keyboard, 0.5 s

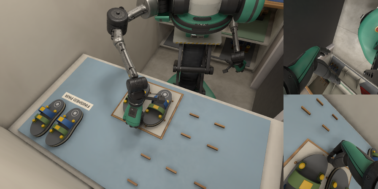R -78 712 346, 11 97 23, -43 26 -87, 0, tips 14 41 124, 17 51 125, 6 45 63, -10 43 56, -22 42 51. L 545 943 872, -5 61 79, -72 -57 39, 96, tips 15 12 123, 21 -106 124, 4 -106 125, -13 -107 122, -28 -104 102. Base. Camera 1596, -8 81 58, 99 10 0

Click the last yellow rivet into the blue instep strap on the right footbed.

R> d2
